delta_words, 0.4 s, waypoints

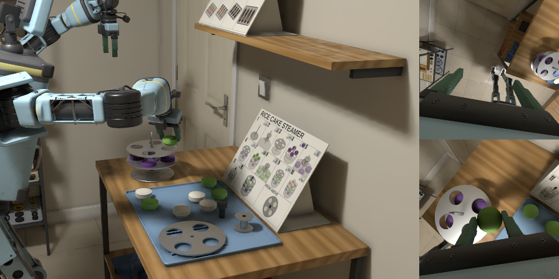R -127 551 1672, 15 87 47, 95 1 -32, 54. L -409 321 2088, 0 100 0, 48 0 -88, 110. Base. Camera 725, 1 32 95, 100 -2 0

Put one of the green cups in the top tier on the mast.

R left 29 up 3 away 85 tipright 1 close 4 L right 0 B500500500
